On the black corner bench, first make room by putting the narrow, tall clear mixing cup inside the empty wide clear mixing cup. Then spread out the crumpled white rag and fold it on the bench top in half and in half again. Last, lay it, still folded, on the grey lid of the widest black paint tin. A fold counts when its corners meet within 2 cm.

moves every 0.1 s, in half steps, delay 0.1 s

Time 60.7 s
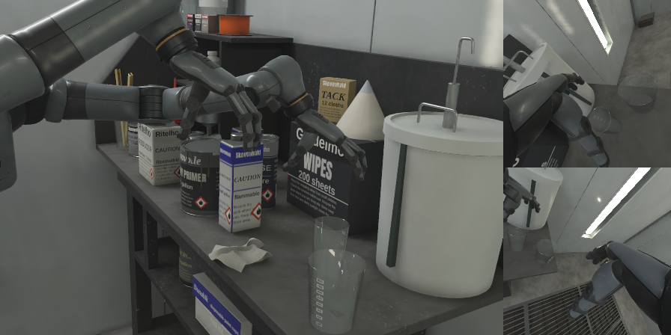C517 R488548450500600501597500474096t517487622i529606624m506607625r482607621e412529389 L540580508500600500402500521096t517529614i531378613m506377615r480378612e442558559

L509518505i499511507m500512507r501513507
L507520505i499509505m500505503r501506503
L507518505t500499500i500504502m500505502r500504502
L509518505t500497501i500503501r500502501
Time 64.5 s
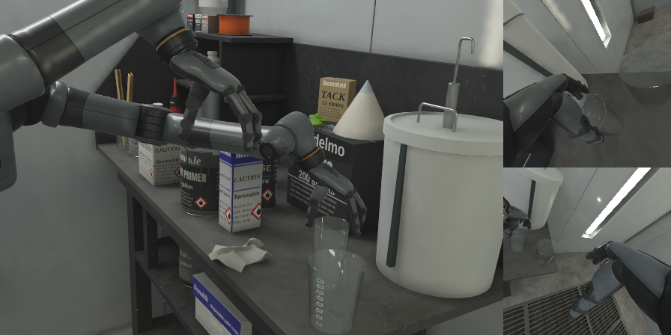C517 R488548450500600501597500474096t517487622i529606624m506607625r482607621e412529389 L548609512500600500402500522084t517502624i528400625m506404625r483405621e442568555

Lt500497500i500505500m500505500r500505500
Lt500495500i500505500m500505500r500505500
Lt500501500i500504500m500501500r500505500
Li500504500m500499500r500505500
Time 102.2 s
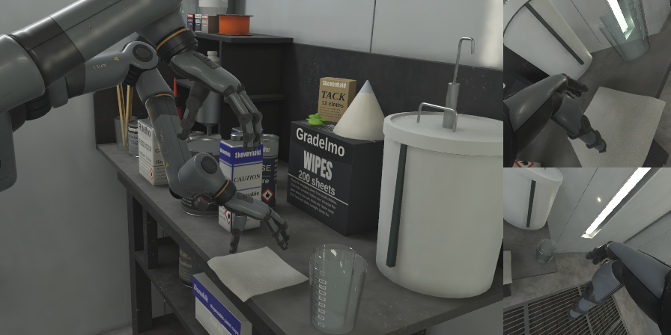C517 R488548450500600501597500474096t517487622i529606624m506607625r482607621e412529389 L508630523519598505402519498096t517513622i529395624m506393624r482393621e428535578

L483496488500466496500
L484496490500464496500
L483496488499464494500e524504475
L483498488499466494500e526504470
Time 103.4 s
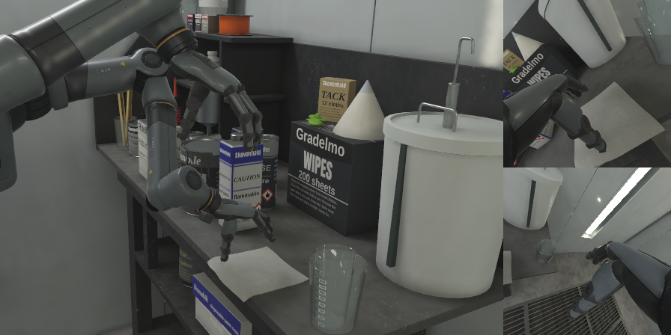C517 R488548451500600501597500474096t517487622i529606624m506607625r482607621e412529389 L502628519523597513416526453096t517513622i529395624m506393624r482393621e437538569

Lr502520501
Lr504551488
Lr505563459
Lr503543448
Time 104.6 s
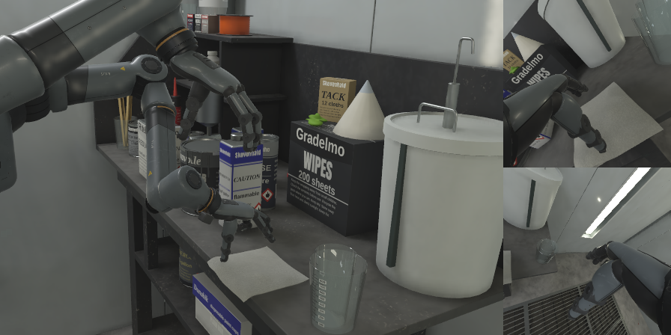C517 R488548450500600501597500474096t517487622i529606623m506607625r482607621e412529389 L502628519523597513416526453096t517513622i529395624m506393624r487460567e436542571

Le480550523
Le480554518
Le475570521
Le476562516
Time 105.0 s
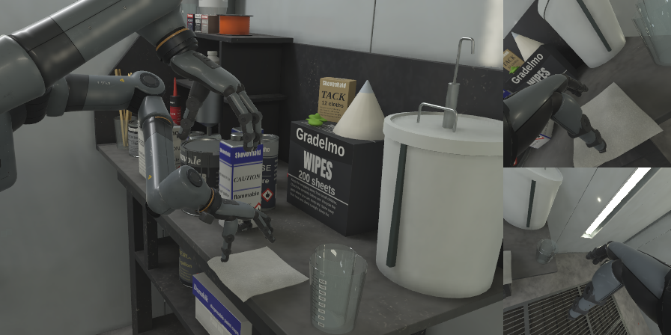C517 R488548450500600501597500474096t517487622i529606624m506607625r482607621e412529389 L502628519522597513416526452096t517513622i529395624m506393624r487460567e432553575

L499498498e478556510
Le477560507
L499500498498500501500e473564504
Le471566500
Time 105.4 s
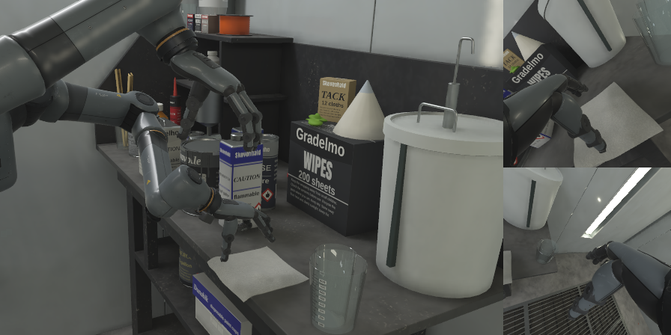C517 R488548451500600501597500474096t517487622i529606624m506607625r482607621e412529389 L502628519522597513416526452096t517513622i529395624m506393624r487460567e427566578

Le470568497
Le467570491
Le466572485
Le463574478
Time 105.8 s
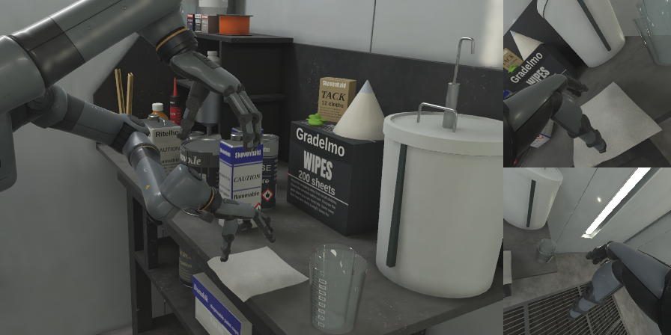C517 R488548450500600501597500474096t517487622i529606623m506607625r482607621e412529389 L502628519522597512416525452096t517513622i529395624m506393624r487460567e421581577

Le462574472
L500500500501500497500e460572463
L500500500e460570457
Le461566450
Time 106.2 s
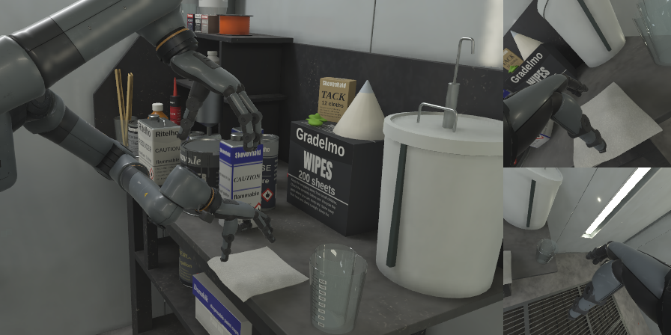C517 R488548450500600501597500474096t517487622i529606623m506607625r482607621e412529389 L502628519522597512416526452096t517513622i529395624m506393624r487460567e412596571

Le462562443
L501500497e461558437
Le463552431
L500500500e463548427
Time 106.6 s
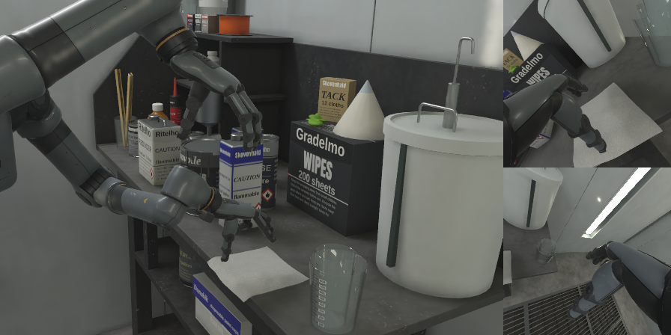C517 R488548450500600501597500474096t517487622i529606624m506607625r482607621e412529389 L502628519522597512416526452096t517513622i529395624m506393624r487460567e404610559

L495500498502500495500t500496501i500504501m500505500e464536438
L483504493506498488500t500490502i499510501m500511500e462522472
L474504488511498481500t500487501i499511500m500512500e464510499
L471506485512500479500t500488501i499509499m500512500
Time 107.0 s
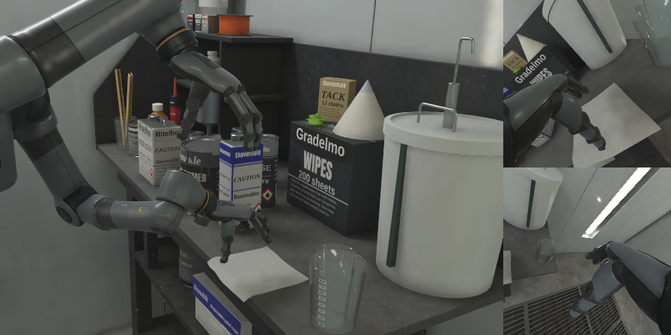C517 R488548450500600501597500474096t517487622i529606623m506607625r482607621e412529389 L500629518527595516418531453090t517508623i528403626m506401624r487460567e396618548

L470508483512500479500i499508499m500512500
L471508485512500479500t500496499i499511500m500512500
L473508484512500479500t500497498i499512500m500512500
L473510484512500479500t500491499i500505500m500505500
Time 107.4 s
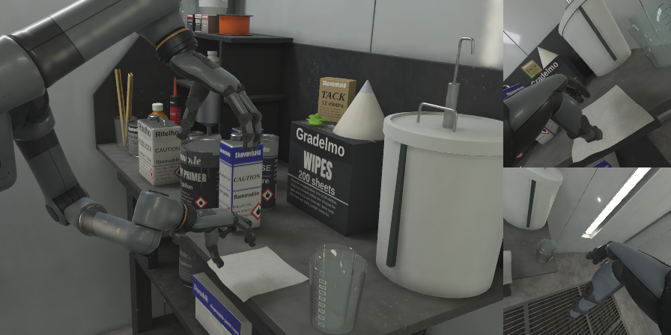C517 R488548450500600501597500474096t517487622i529606624m506607625r482607621e412529389 L494630515542587524424549457065t517497624i527416625m506415624r487460567e389619550

L473510484512500479500t500489500i500504500m500505500
L473510486512500479500t500497500m500502500
L476512487512500479500t500488499i499510499m500509498r500500498
L480516490512500479500t500498500i500501500m500501500r500500499
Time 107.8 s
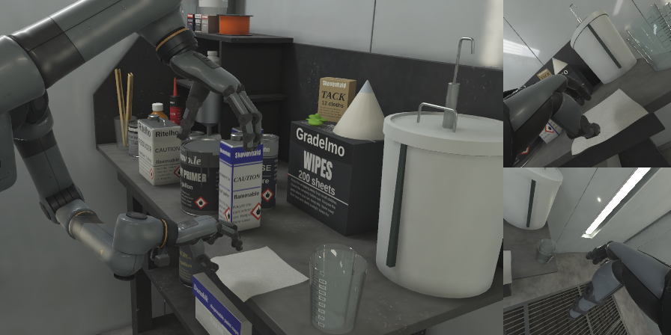C517 R488548450500600501597500474096t517487622i529606624m506607625r482607621e412529389 L489631512556577532433564462051t517489624i526421625m506421624r487460567e384619552

L485516492510500480500t500491500i500504500m500504500
L488518494510500480500t500501500i500496500m500497501r500500501
L491516495512500479500i500498500
L494516496512500479500
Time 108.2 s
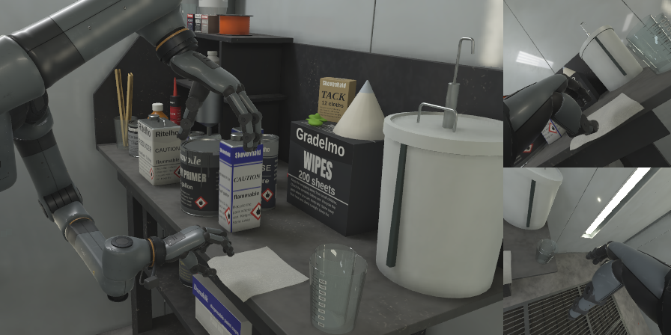C517 R488548450500600501597500474096t517487622i529606623m506607625r482607621e412529389 L486635511567564538445577468042t517482623i526424624m506424624r487460566e383619554

L494516496513500481500
L495516498513500481500m500499500
L496518497512500479500
L497520499512500479500
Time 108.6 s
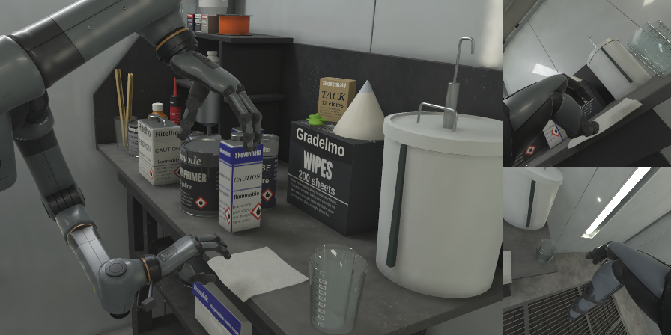C517 R488548450500600501597500474096t517487622i529606624m506607625r482607621e412529389 L485638510576549543458587476045t517484623i526422624m506422624r487460567e384618553

L497520499510500480500
L499520498510500480500
L499520498512500479500
L499518498512500479500
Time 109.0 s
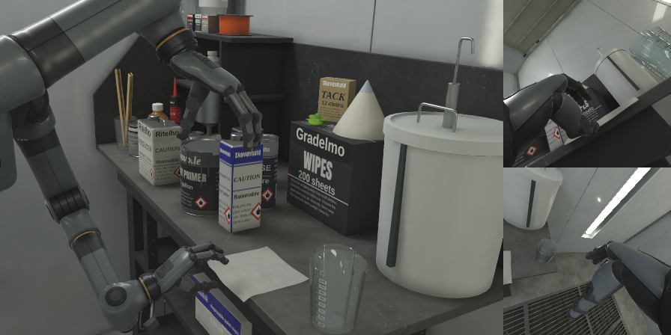C517 R488548450500600501597500474096t517487622i529606624m506607625r482607621e412529389 L485641510582532547472595484045t517484623i526422624m506422624r487460567e388619551

L501518502511500481500
L506516504510500484500
L510514506509500487500
L518508509
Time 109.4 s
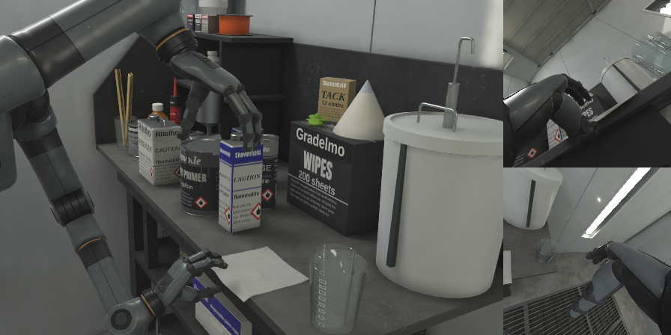C517 R488548450500600501597500474096t517487622i529606624m506607625r482607621e412529389 L486644511586516549486599492045t517484623i526422624m506422624r487460567e392619547

L524506513
L525502515
L519500513500500500500
hold
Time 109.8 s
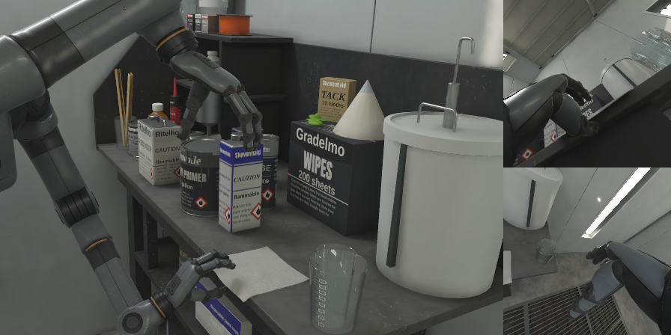C517 R488548450500600501597500474096t517487622i529606624m506607625r482607621e412529389 L490645513586514549488599493045t517484623i526422624m506422624r487460567e395618545

L503500501
hold
hold
Lt500496500i500504500m500504500
Lt500495500i500505500m500505500
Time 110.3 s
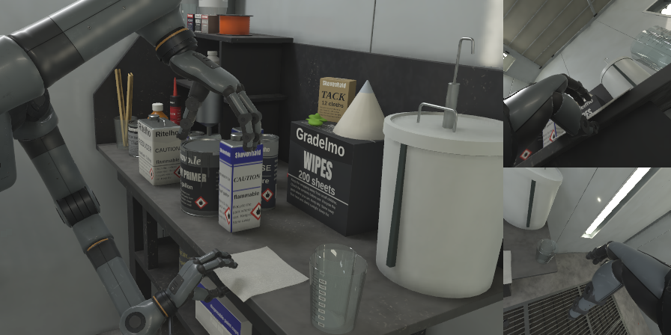C517 R488548450500600501597500474096t517487622i529606624m506607625r482607621e412529389 L491645514586514549488599493046t517484623i526423624m506422624r487460567e396618545

hold
Lt500500501i500504500m500505500
Lt500501500i500504500m500505500
Li500504500m500505500
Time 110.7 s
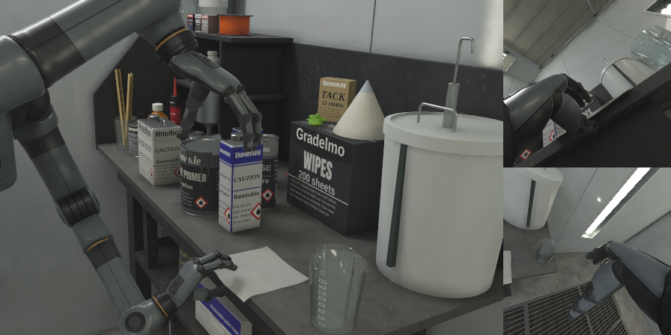C517 R488548450500600501597500474096t517487622i529606623m506607625r482607621e412529389 L491645514586514549488599493038t517482624i526428624m506428624r487460567e396618545

Li500504500m500505500
Li500504500m500505500
Li500504500m500505500
Li500504500m500505500
